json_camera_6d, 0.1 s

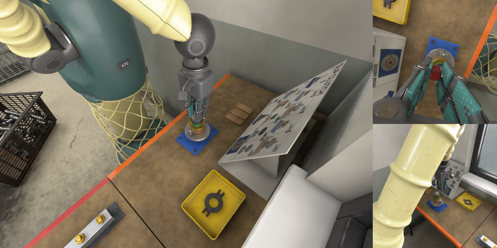R 34 -40 539, 7 61 79, -73 -50 46, 19. Base. Camera 588, -7 -61 -79
{"arm": {"position": [0.034, -0.040, 0.539], "rotation": [-0.678, 0.610, -0.411, -0.731, -0.503, 0.460], "gripper": 0.019}, "base": [0.000, 0.000, 0.000]}

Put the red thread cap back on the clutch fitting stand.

{"arm": {"position": [0.034, -0.054, 0.554], "rotation": [-0.677, 0.612, -0.409, -0.732, -0.505, 0.457], "gripper": 0.010}, "base": [0.000, 0.000, 0.000]}
